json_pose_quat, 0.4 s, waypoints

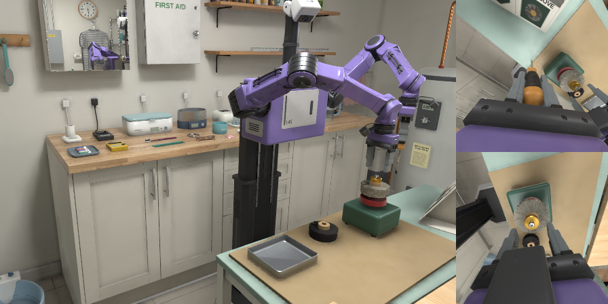R 454 72 249, 0 0 -100, 100 -2 0, 60. L 422 265 322, 0 0 -100, 48 -88 0, 30. Base. Camera 1137 -1088 657, -77 56 -29, 58 81 2
{"right": {"position": [0.454, 0.072, 0.249], "rotation": [0.001, -0.713, -0.701, 0.001], "gripper": 0.060}, "left": {"position": [0.422, 0.265, 0.322], "rotation": [0.000, 0.969, 0.249, -0.001], "gripper": 0.030}, "base": [0.000, 0.000, 0.000]}

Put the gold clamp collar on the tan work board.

{"right": {"position": [0.454, 0.072, 0.233], "rotation": [0.001, -0.713, -0.701, 0.000], "gripper": 0.057}, "left": {"position": [0.422, 0.266, 0.322], "gripper": 0.021}}
